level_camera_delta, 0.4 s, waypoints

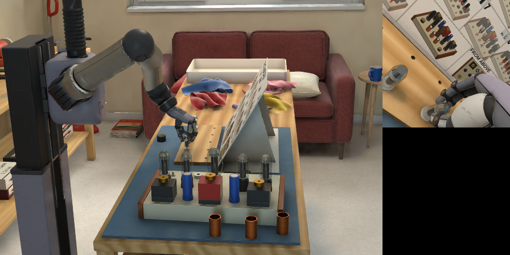R -35 661 1874, 0 100 -1, 96 0 -29, 11, tips 13 28 104, 20 52 105, 5 51 105, -8 34 53. Base. Camera 718, -1 31 95, 100 3 0

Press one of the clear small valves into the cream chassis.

R500476502500500500489t502516494i499491497m499491496r500500497 B500500500
